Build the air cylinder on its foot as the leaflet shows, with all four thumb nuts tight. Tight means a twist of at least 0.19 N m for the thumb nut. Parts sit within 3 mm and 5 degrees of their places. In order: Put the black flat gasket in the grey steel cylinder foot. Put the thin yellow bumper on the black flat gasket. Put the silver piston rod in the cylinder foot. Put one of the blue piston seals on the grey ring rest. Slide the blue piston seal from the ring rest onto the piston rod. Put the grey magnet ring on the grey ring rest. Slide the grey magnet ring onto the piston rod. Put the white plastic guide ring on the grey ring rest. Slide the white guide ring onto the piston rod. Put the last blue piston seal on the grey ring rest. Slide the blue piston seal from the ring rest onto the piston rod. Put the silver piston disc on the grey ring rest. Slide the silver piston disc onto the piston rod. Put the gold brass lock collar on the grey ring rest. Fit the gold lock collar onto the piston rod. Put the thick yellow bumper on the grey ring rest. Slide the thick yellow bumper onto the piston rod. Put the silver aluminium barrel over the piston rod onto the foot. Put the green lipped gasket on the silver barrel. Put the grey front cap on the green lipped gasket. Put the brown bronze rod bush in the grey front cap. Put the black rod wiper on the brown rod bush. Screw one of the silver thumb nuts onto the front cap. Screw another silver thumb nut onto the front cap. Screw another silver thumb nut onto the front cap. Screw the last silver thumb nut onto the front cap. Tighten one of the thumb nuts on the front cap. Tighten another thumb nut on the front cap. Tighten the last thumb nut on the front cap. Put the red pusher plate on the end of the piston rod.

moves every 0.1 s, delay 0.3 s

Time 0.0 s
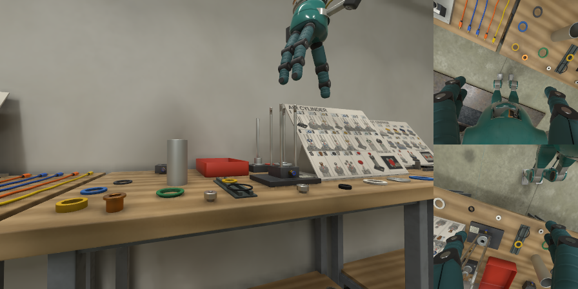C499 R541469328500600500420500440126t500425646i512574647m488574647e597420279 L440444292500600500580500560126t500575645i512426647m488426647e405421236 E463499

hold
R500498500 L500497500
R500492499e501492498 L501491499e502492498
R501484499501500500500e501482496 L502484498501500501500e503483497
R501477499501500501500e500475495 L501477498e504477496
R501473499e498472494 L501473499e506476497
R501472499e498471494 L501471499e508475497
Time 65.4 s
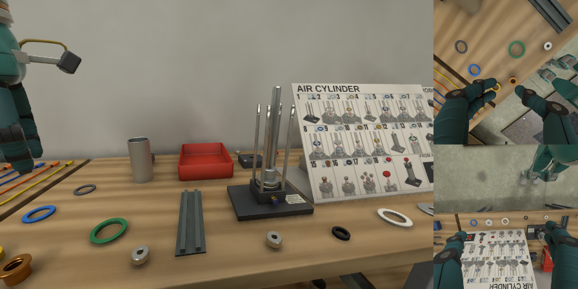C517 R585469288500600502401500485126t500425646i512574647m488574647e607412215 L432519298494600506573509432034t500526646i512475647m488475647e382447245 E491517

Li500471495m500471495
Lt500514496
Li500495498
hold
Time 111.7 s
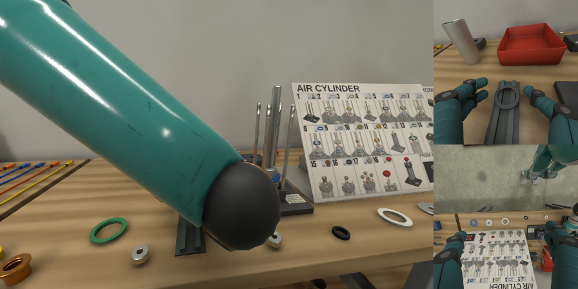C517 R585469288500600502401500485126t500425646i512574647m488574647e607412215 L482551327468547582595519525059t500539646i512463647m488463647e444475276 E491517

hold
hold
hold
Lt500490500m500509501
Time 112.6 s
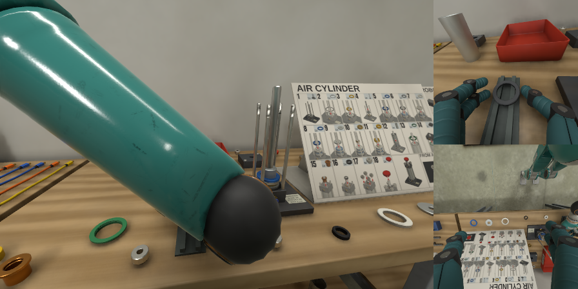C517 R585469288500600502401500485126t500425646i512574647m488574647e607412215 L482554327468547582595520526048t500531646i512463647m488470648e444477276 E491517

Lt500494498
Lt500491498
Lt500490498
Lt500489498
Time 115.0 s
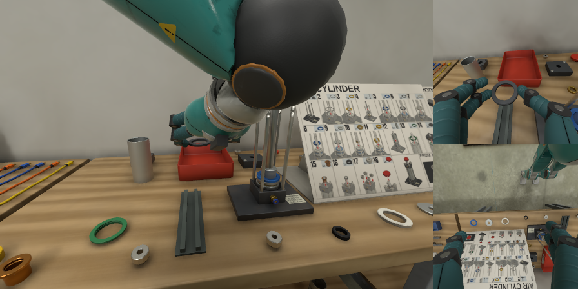C517 R585469288500600502401500485126t500425646i512574647m488574647e607412215 L490517327471547583595519523044t500527645i512463647m488470649e443450273 E491517

L528458502500502500500
L532460501
L537467501501502500500
L540476501
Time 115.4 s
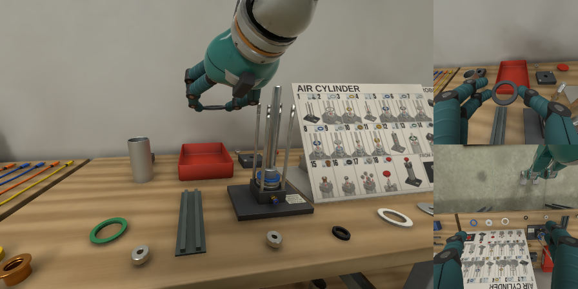C517 R585469288500600502401500485126t500425646i512574647m488574647e607412215 L498499327473547584596519520044t500527645i512463647m488470649e447441270 E491517

L540489502500501500500
L536501502500501500500
L525514502
L514522501501501500500
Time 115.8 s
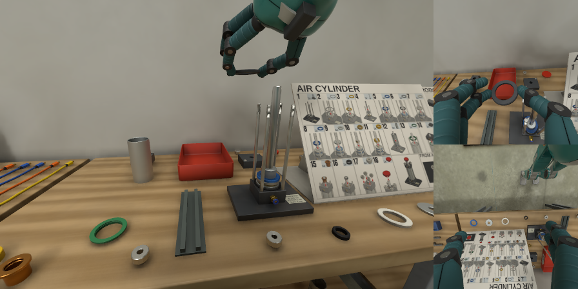C517 R585469288500600502401500485126t500425646i512574647m488574647e607412215 L515487328474547585596519518044t500527645i512463647m488470649e461439267 E491517

L505524501
L501520500500501500500
L500512500
hold
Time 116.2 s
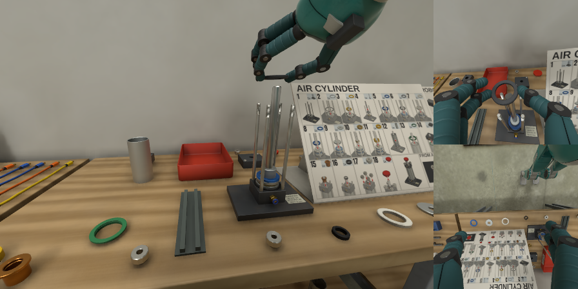C517 R585469288500600502401500485126t500425646i512574647m488574647e607412215 L524493328475547585596520518044t500527645i512463647m488470649e469445266 E491517

hold
hold
hold
hold
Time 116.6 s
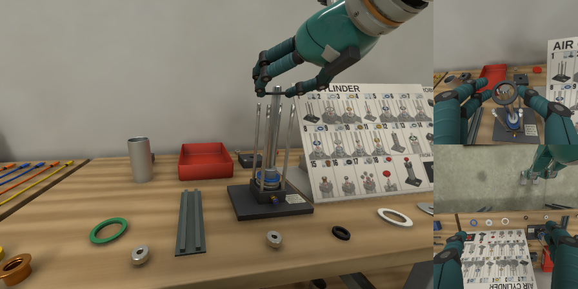C517 R585469288500600502401500485126t500425646i512574647m488574647e607412215 L524498329476547585597520517044t500527645i512463647m488470649e469446267 E491517

L499500500
L499500501
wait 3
L502502498499500501500
L503505497499500502500
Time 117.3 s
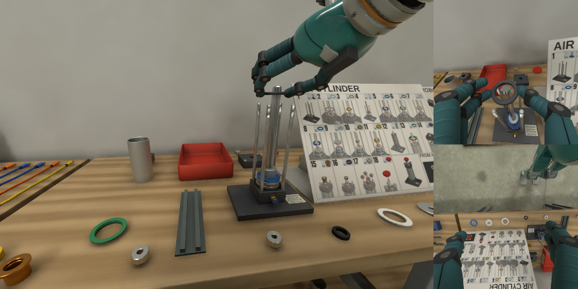C517 R585469288500600502401500485126t500425646i512574647m488574647e607412215 L524498329476547585597520517044t500527645i512463647m488470649e469446267 E491517

L503506498499500502500
L503507499
L502511500
L500515500
L499519500
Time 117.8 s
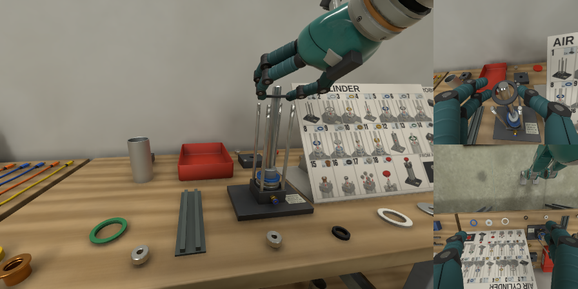C517 R585469288500600502401500485126t500425646i512574647m488574647e607412215 L525500328474547584596522517044t500527645i512463647m488470649e471448266 E491517

L500522500
L501526500
L501528500
L501529499
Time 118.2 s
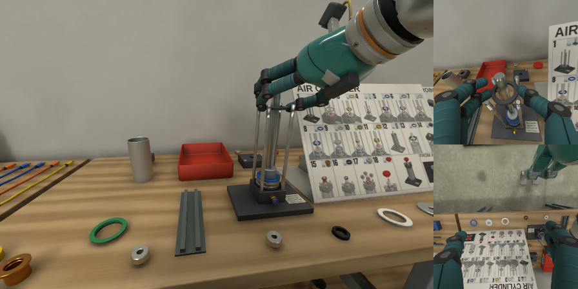C517 R585469288500600502401500485126t500425646i512574647m488574647e607412215 L525507328474547584596522517044t500527645i512463647m488470649e472452267 E491517

L501528500
L500526500
L499523501
L500521500
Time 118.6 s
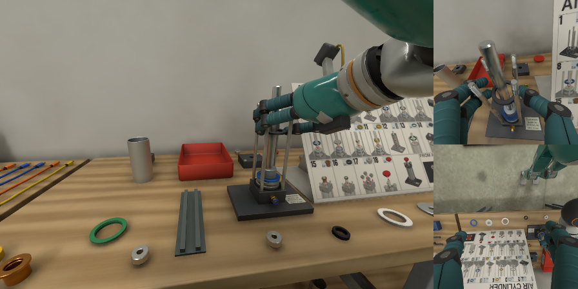C517 R585469288500600502401500485126t500425646i512574647m488574647e607412215 L526519328474547584596522517044t500527645i512463647m488470649e474460268 E491517

L500519500
L500515500
L500512499
L500507499
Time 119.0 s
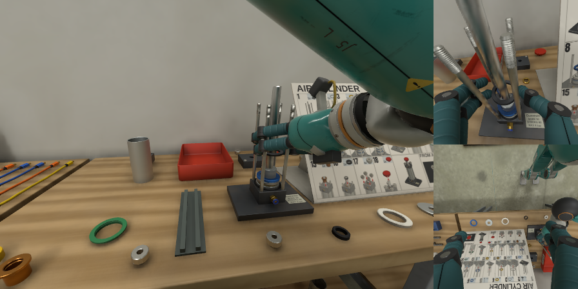C517 R585469288500600502401500485126t500425646i512574647m488574647e607412215 L526529328474547584596522517044t500527645i512463647m488470649e476466268 E491517

hold
hold
hold
L499501500500500501500
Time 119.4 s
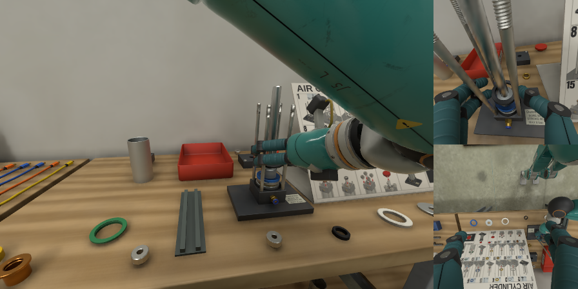C517 R585469288500600502401500485126t500425646i512574647m488574647e607412215 L526533328474547584596522517044t500527645i512463647m488470649e476469267 E491517

L499503501
L499503501
L499503500
L499503500
L500502500
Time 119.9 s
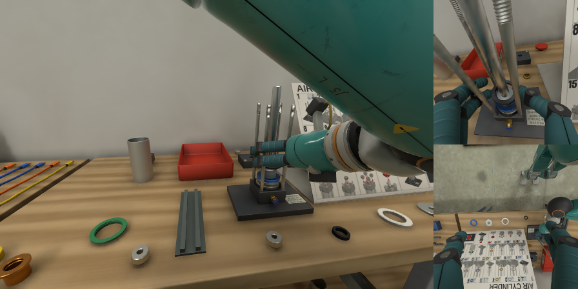C517 R585469288500600502401500485126t500425646i512574647m488574647e607412215 L525534328474547584596523517044t500527645i512463647m488470649e476469267 E491517

L500501500
L500501500
L500502500
hold
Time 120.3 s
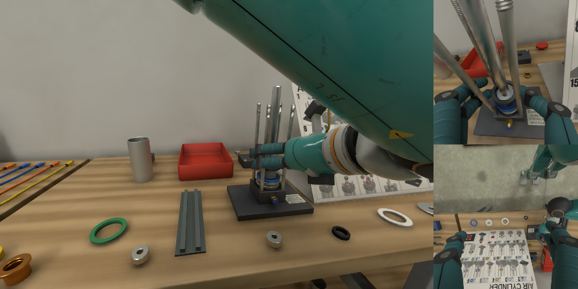C517 R585469288500600502401500485126t500425646i512574647m488574647e607412215 L525535328474547584596523517044t500527645i512463647m488470649e476470267 E491517

L500501500
L500501500
L500503500
L501505500
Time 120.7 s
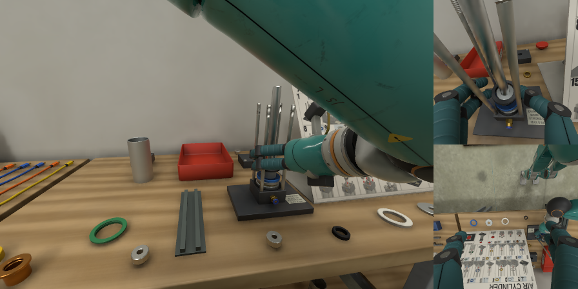C517 R585469288500600502401500485126t500425646i512574647m488574647e607412215 L525535328474547584596523517044t500527645i512463647m488470649e477470267 E491517

L501506500
L500505500
L499505500
L500505500
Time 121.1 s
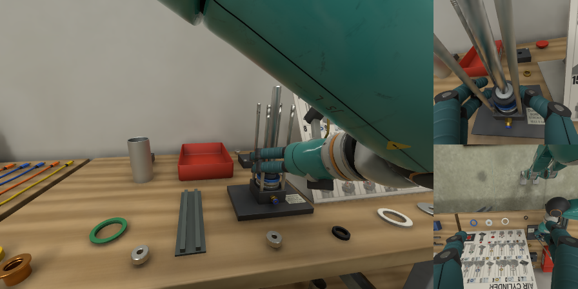C517 R585469288500600502401500485126t500425646i512574647m488574647e607412215 L525537328474547584596523517044t500527645i512463647m488470649e477472267 E491517

L500504500
hold
hold
hold
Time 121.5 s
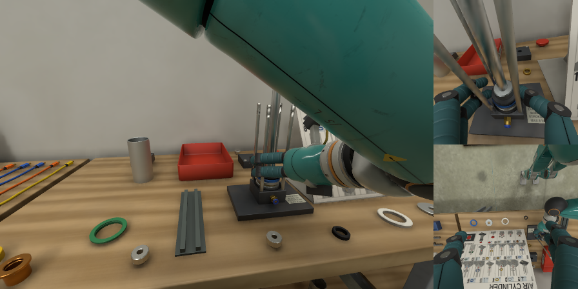C517 R585469288500600502401500485126t500425646i512574647m488574647e607412215 L525539328474547584596523517044t500527645i512463647m488470649e477473267 E491517

Lt500501500m500505499
L499500500t500499500m500501500
L498500499t500501500i500498500m500498500
L499499499t500502500i500497500m500497500
L500497496t500503500i500495500m500496500
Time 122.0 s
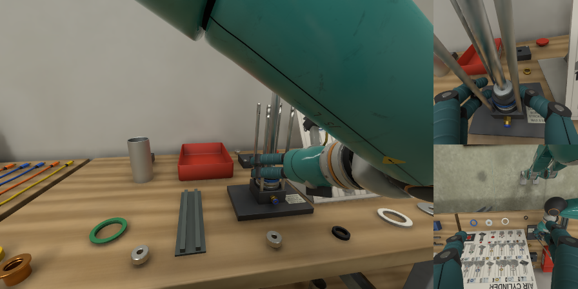C517 R585469288500600502401500485126t500425646i512574647m488574647e607412215 L525539328474547584596523517046t500529646i512463647m488470649e477473267 E491517

L502496492t500510500i500492500m500490499
L503495490t500517499i500487500m500486498
L505494488t500513500i500491500m500489498
L505493487i500497500m500494499
